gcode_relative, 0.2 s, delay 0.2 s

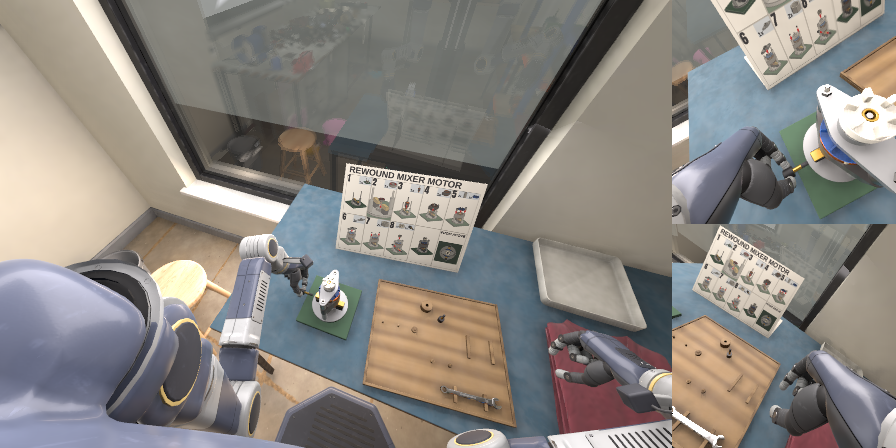R 357 -352 202, -3 18 -98, 98 17 0, 13, tips 15 27 125, 15 67 126, 7 44 74, -10 40 66, -21 39 60. L 379 235 53, -37 -23 -90, -93 2 37, 3, tips 15 -34 124, 16 -58 125, 7 -45 63, -10 -44 56, -22 -42 51. Base. Camera 104 26 764, 60 22 -77, 34 -94 0

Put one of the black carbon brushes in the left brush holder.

T1 G91 G1 X0.0 Y0.0 Z0.0 A0.0 B0.0 C0.0 S13.2
T2 G91 G1 X2.3 Y-2.8 Z-0.5 A0.0 B0.1 C0.5 S0.0
